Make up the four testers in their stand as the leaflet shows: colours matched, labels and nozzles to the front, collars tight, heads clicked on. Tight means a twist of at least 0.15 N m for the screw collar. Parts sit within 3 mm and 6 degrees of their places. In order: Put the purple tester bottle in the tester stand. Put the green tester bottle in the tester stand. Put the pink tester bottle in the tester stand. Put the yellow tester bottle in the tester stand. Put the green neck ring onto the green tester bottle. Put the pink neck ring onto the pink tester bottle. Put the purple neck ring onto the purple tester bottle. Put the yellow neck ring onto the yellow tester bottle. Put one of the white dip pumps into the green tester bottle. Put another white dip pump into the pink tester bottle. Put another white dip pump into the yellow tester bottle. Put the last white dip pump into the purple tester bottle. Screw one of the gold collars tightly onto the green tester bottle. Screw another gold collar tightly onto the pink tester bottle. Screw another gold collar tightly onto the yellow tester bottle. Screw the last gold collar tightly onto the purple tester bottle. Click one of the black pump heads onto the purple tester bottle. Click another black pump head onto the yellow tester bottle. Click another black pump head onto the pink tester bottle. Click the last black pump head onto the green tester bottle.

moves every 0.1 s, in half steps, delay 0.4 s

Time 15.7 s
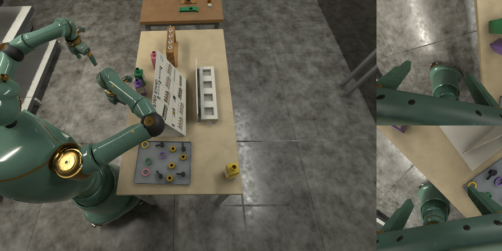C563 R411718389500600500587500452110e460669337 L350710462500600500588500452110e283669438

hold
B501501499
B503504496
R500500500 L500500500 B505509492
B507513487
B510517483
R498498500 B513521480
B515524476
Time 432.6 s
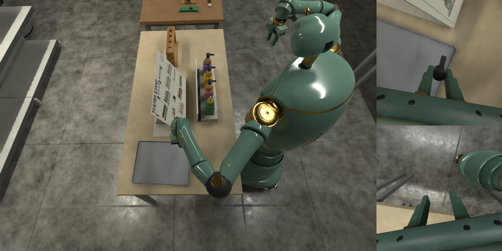C563 R616715495500600500540500408040e686677502 L486746346500600500600500504023e520683284

L517460534500536498500
L517466542500536500500
L515472546500536500500
L515476548500536500500
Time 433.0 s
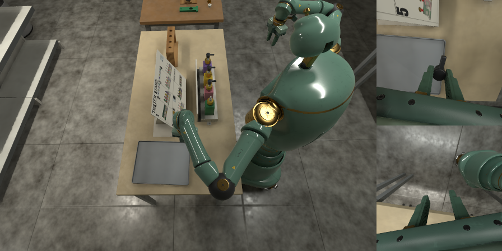C563 R616715495500600500540500408040e686677502 L490732347500600500597500477023e522682282

L515478548500536500500
L515478546500534500500
L513478546500534500500
L513480546500536498500
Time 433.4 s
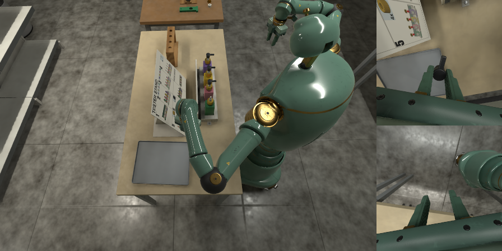C563 R616715495500600500540500408040e686677502 L493725357500600500587500451023e515680287

L513478548500536498500
L515476550502534500500
L517478550502534500500
L521482550500534500500
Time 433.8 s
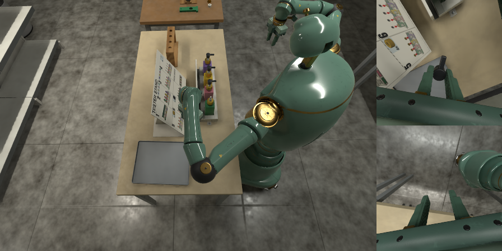C563 R616715495500600500540500408040e686677502 L496720367500600499571500429023e507677295

L527484555500536500500
L535486559502536500500
L545488561504534500500e475478562
L555490559502534500500
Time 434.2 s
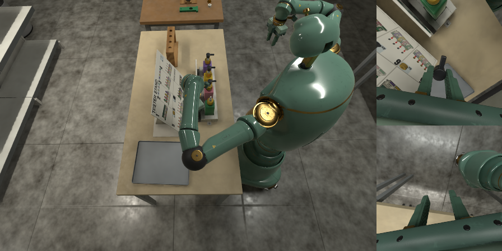C563 R616715495500600500540500408040e686677502 L500715378500600500549500413023e500673306

L565494561502534500500
L571498561504534500500
L559504549504526500500
L539510533502516498500
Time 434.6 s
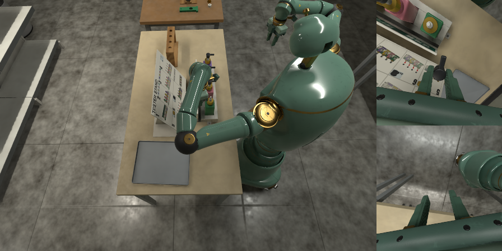C563 R616715495500600500540500408040e686677502 L508713391499600500524501403023e493669319

L520514516502508498500
L506516506
L500516500
L500516500
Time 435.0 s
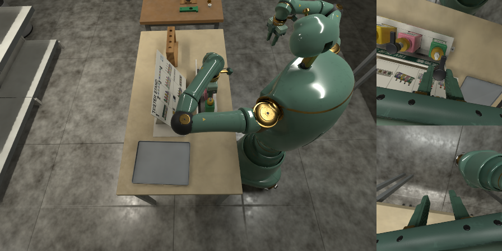C563 R616715495500600500540500408040e686677502 L521713403499600502502502400023e489666337

L500516500
L500514500
L500510500
L500506498
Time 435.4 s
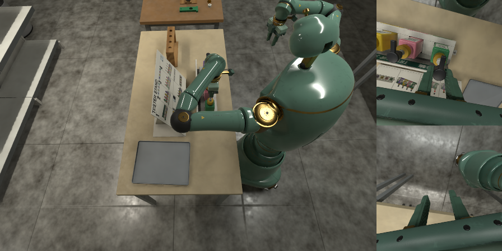C563 R616715495500600500540500408040e686677502 L523717405500600502500502400023e489668340

hold
hold
L500500500
hold
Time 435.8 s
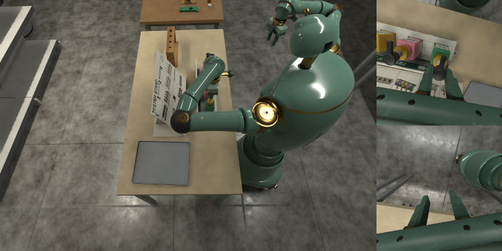C563 R616715495500600500540500408040e686677502 L522720405500600502500502400023e488669340

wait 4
L500500500
L500502500
L500502500
L500502500
hold
L500500498
hold
